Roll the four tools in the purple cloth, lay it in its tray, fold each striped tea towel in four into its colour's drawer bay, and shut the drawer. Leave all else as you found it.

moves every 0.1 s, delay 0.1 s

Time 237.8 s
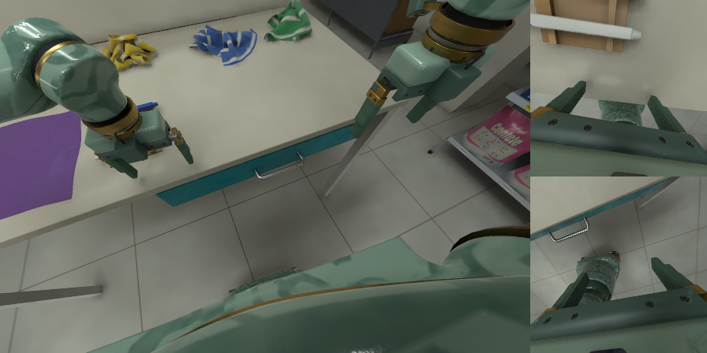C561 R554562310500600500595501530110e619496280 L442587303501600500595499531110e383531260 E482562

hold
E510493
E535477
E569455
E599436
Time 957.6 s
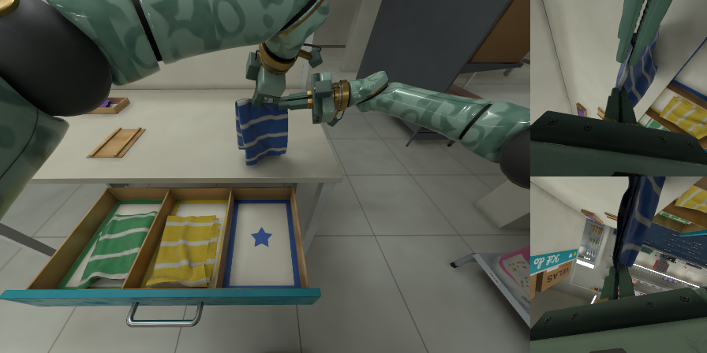C545 R507551363402516510500553415004e595537294 L493549362469581550501552415002e448510297 E500546

R500507478 L500507478500500500500
R500509480 L500509480
R500512481 L500512481
R500513480 L500513480
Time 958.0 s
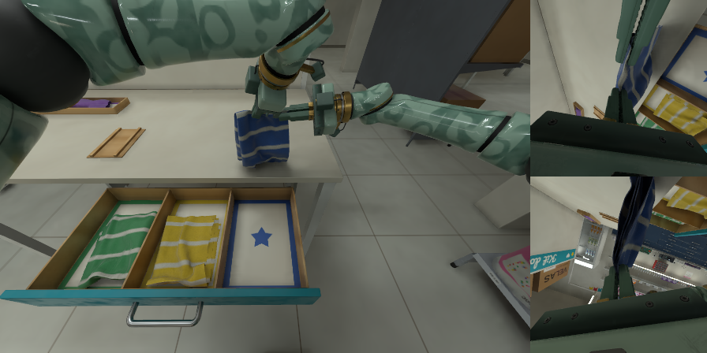C545 R507555355402516510500553415004e602539290 L493554353469581550501553415002e443510297 E500546

R500515477 L500515478
R500516476e514505490 L499516477499500500500e492500500
R500517476499500500500 L499518477498500500500
R499519475 L500519477
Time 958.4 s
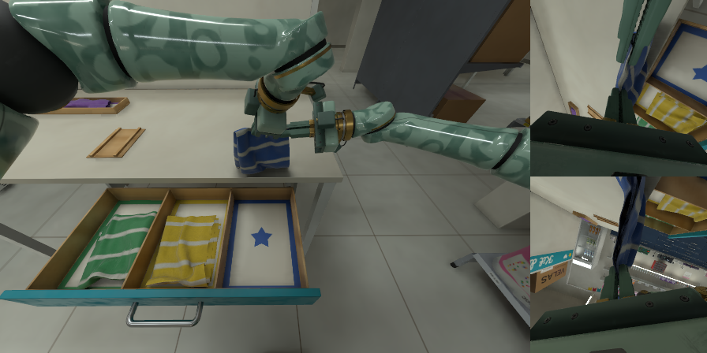C545 R507561347402516510500553415004e607541287 L493559345470581550501552415002e441510297 E500546

R499523473498499500500 L500522474498500500500
R500526472 L500525472
R500524476499500500500 L500523476498500500500
R500519481 L500519482
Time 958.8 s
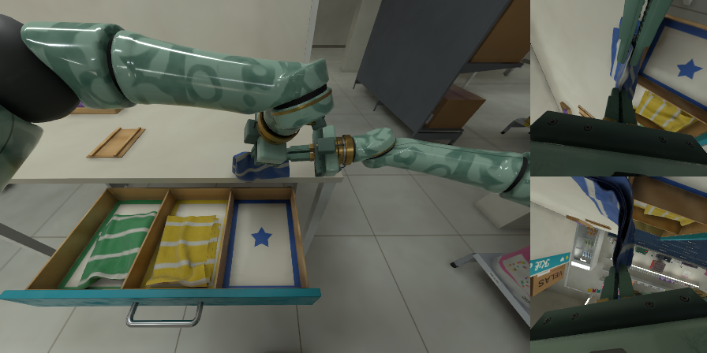C545 R507571335402516510500551414004e612546282 L493569334470582548500550414002e439513298 E500546

R500511489 L500511489
hold
hold
hold
hold
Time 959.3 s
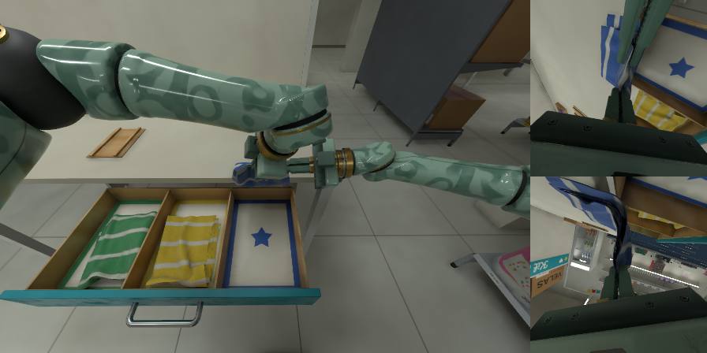C545 R507575332402516510500550414004e614550280 L493573331470583547500549413002e439516299 E500546

R499506497499500500500 L500507497
R499514494 L500515494499500500500
R499521491498500500500 L501521491498500500500
R499524490497500500500 L501523490497500500500
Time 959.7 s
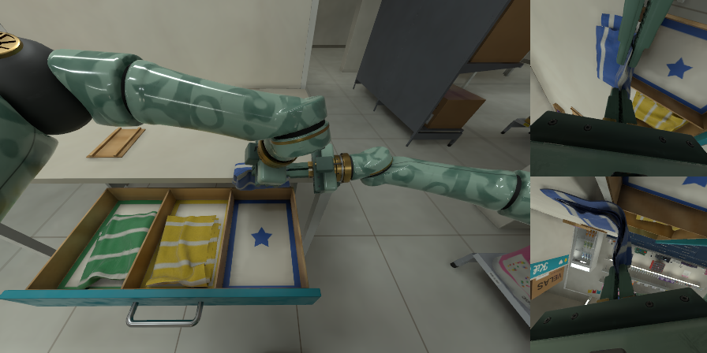C545 R507579330402516509500549413004e614551279 L494578329470584546501548412002e439518300 E500546

R499525489497500500500e499510498 L501525490496500500500
R500525490496500500500e499509498 L500526490496500500500
R501525489495500499500e499511497 L500526489495500500500
R501525488495500499500e500513495 L500524487495500499500
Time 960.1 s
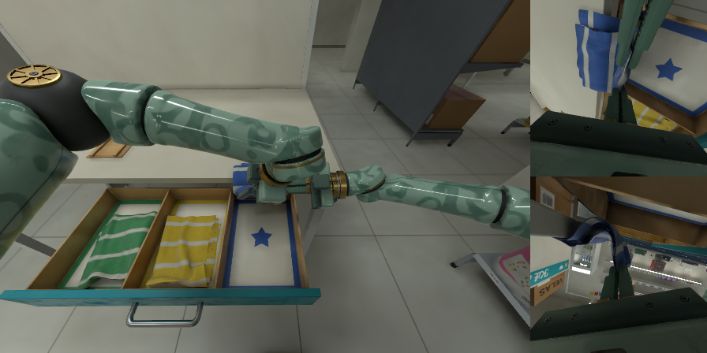C545 R507592326402517508500543410004e614558278 L494590324470586540500542409002e440527302 E500546

R501523486495500500500e501512495 L500522486495500499500
R500522484495500500500 L500521485495500500500
R500519483496500500500 L500518484495500500500
R500516482496500500500 L500514483495500500500
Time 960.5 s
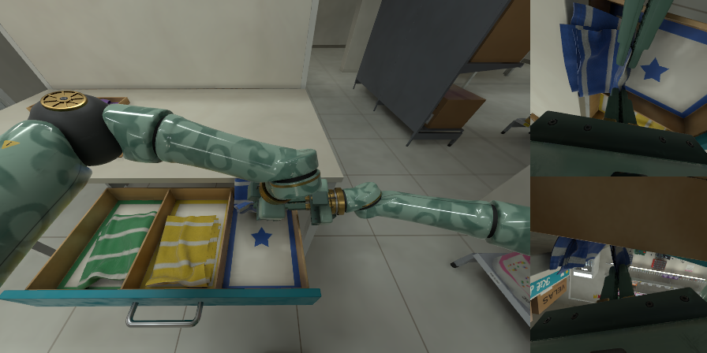C545 R507600320402518507500537407004e614562276 L494598319470589535500536407002e440532302 E500546

R500513478496499500500 L500512479495500500500
R501511477495499500500 L500511477496500500500
R501508479496500500500 L500507478496500500500
R501505483497500500500 L500504483497499500500
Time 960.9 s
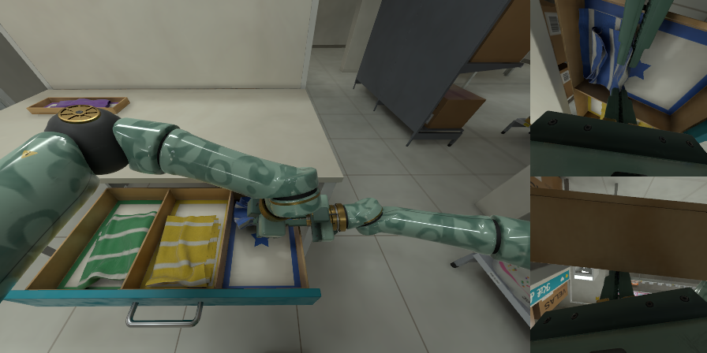C545 R507606311402518506500531405004e616565272 L494604311470591529500530405002e440536303 E500546

R500502489 L500501490
hold
hold
L500500500
hold
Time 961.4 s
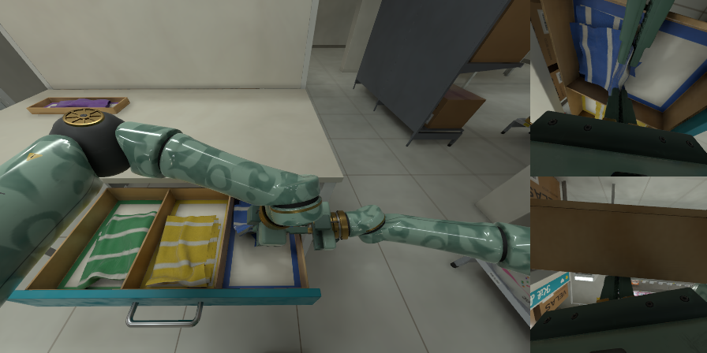C545 R507607308402518505500529404004e617566270 L494604307470591527501529404002e441537303 E500546

hold
hold
R500499495 L500500494
R500499490 L501500489
R501499486 L502500485
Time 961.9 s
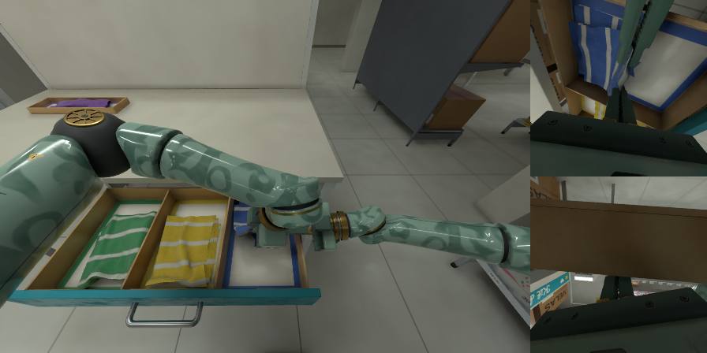C545 R507607307402518505500529404004e618566270 L494605306470591527501529404002e441537303 E500546

R501499483 L502500484
R501500483 L502501483499500500500
R502501483499500500500 L502501483
R502501485 L502501485498500500500
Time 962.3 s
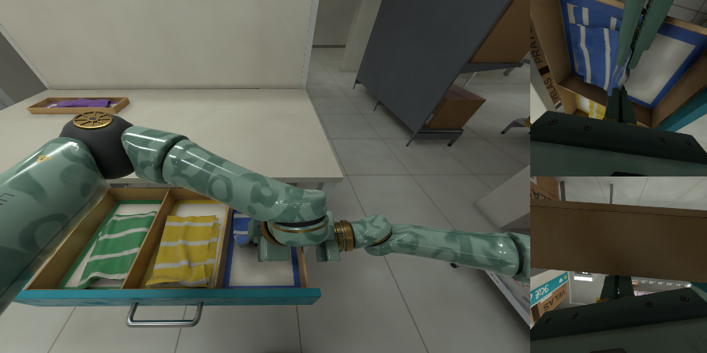C545 R508607300402518506500529404004e620566266 L495605299470592527501528404002e443538303 E500546

R501500488499500500515 L501500488
R500500493499500500508
R500500497
hold
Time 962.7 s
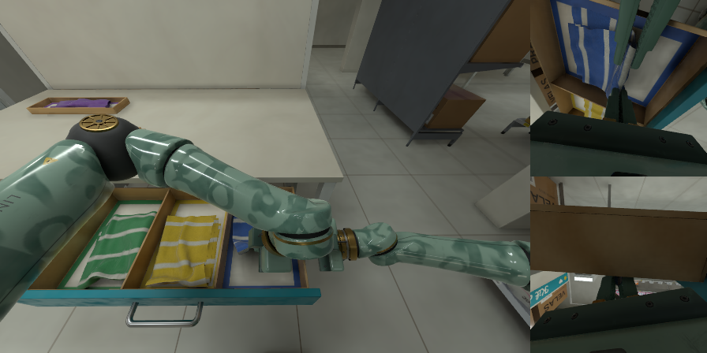C545 R508607296402518506500528404012e622567264 L495605295470592525501527404002e444539303 E500546

L500500499
hold
L500499499
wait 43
R500500499500500500512
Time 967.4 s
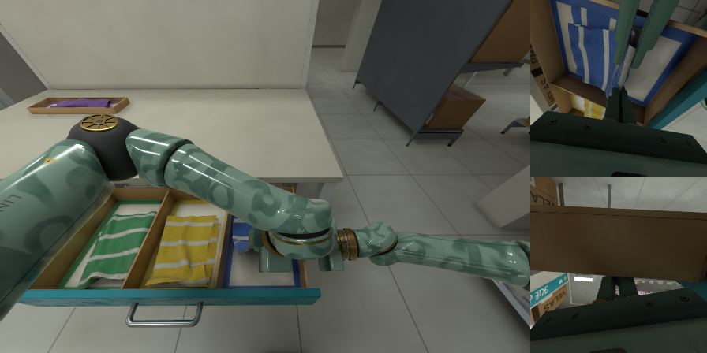C545 R508607296402518505500528404012e622567264 L495605295470592525501527404002e444539303 E500546

hold
R500499500
hold
hold
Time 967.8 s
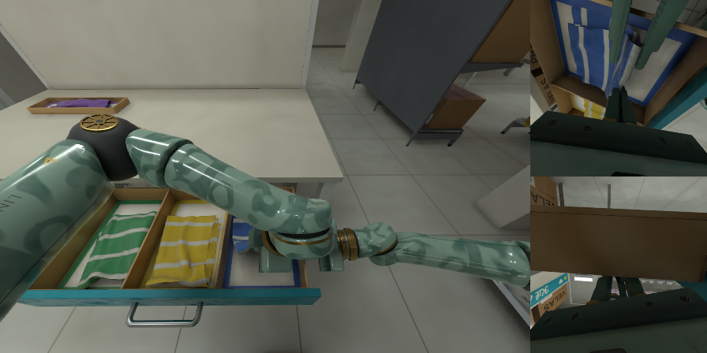C545 R508607296402518505500527404024e622567264 L495605295470592525501527404002e444539303 E500546

R505499499
R511497498e506491496
R519495498
R524495498 L500500499
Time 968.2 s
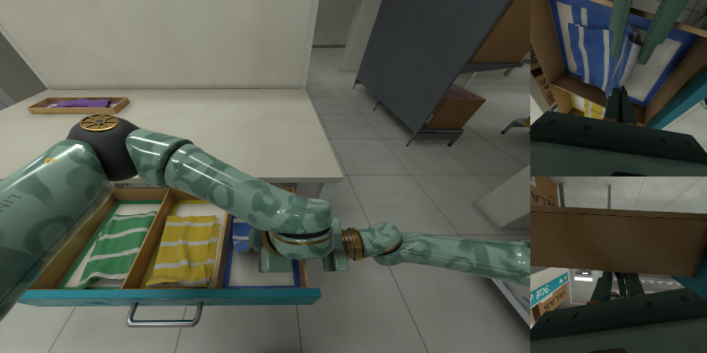C545 R512606296402518506500528404024e623565263 L495605295470592525501527404002e444539303 E500546

R525495498 L500502497
R522494499 L500505495499501500500
R518493499 L500509492
R514492500 L500512491498500499500
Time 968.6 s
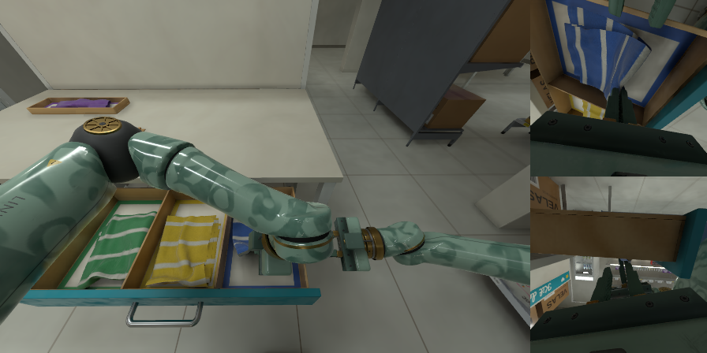C545 R522604295402518506500528404024e628560257 L495607294470592525500526403002e445540303 E500546

R513490501 L500513490498500498500
R513488502 L499513491498501498500
R512487502 L499512492
R511486502 L500512493498500499500
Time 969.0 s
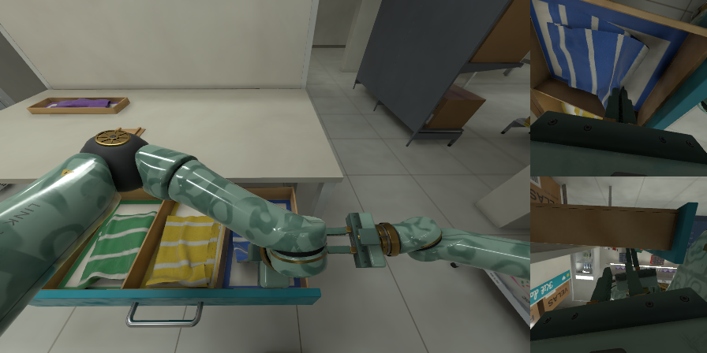C545 R528600296402518506500527404024e631556253 L495613290472593523500524403002e444545302 E500546

R510487503 L500511494498500498500
R509487503 L500511495
R507488502 L500511495499501498500
R505490501 L500510494
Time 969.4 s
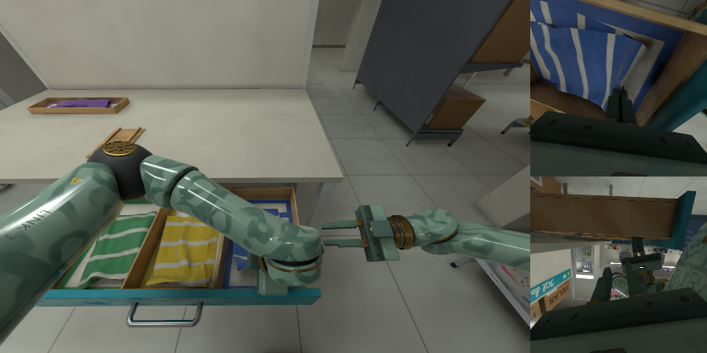C545 R532594297402518506500527404024e633552249 L495618288475594521500521402002e443551302 E500546

R504492501 L499507496499500499500
R503494501 L500505497
R501497500 L500503498499500500500
hold
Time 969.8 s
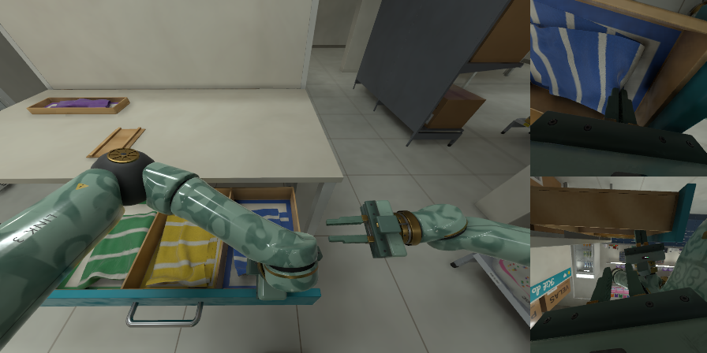C545 R533592298402518506500527404024e633551248 L495621286475595520500520402002e443553301 E500546

L500499500
hold
hold
L499500499499500499500
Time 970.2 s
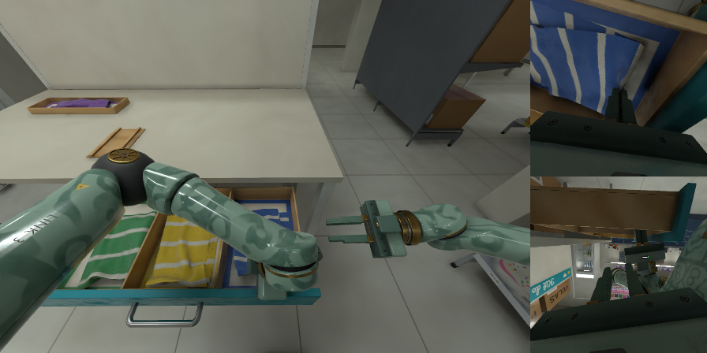C545 R533592298402518505500527404024e633551248 L495621286475595519500520402002e443553301 E500546

L499499498498500499514
L500499498496500499506
L500499498496500499495
L500498498496500499500
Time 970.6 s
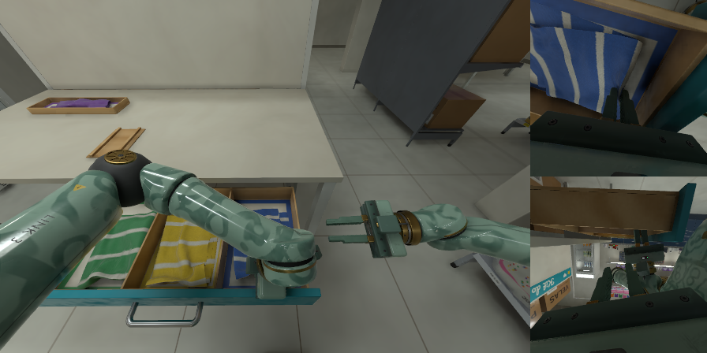C545 R533592298402518505500527404024e633551248 L495621286477596516500516401007e442553301 E500546

L500498498496500498506
L500498498496500498500
L500498497497500499503
L500497497498500500500
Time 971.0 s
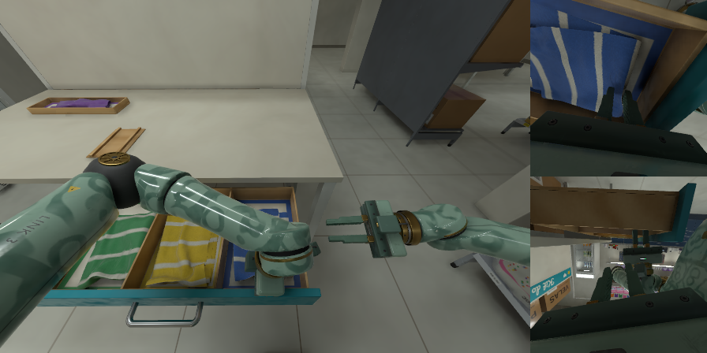C545 R533592298402518505500527404024e633551248 L495620285479597510501510401020e439555301 E500546

L500497498498500500500
L500494498
L501491498499500500500
L502487499499500500500
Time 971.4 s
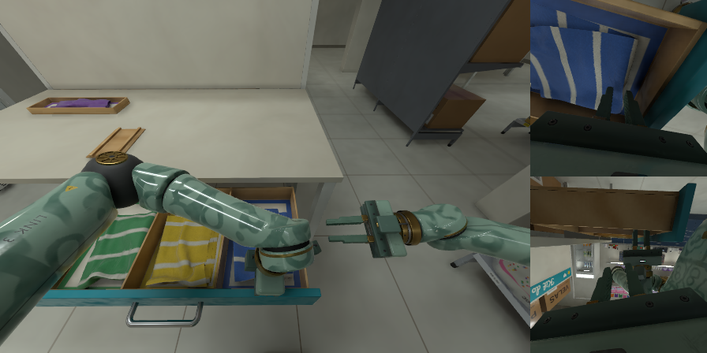C545 R533592298402518505500527404024e633551248 L495618284479597508501508400020e439554301 E500546

L502485499499500500505
L501483499
L500482500500500500497
L499480500
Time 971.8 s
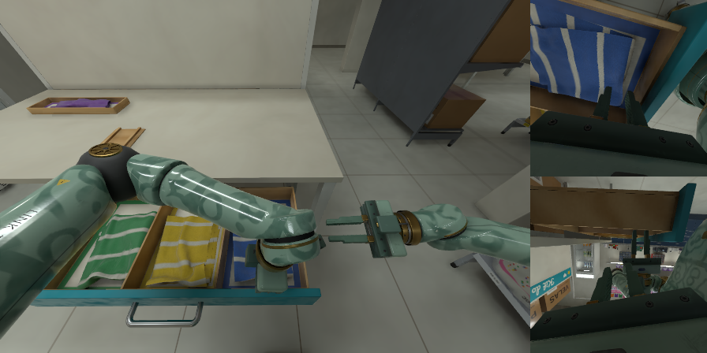C545 R533592298402518505500527404024e633551248 L496611284479598507501507400025e439551302 E500546

L499478501500501499500
L498475503499502499500
L496473506499504498500
L494472507500505498500
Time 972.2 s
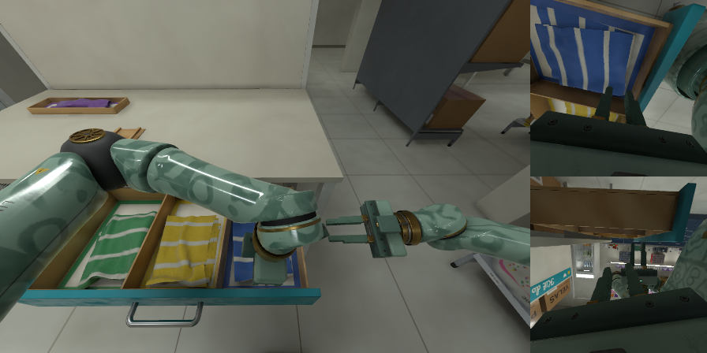C545 R533592298402518505500527404024e633551248 L495602285480598507498506400022e437545303 E500546

L492472508500506497504
L491474508500507497500
L489477508500507498500
L486481508500507499500
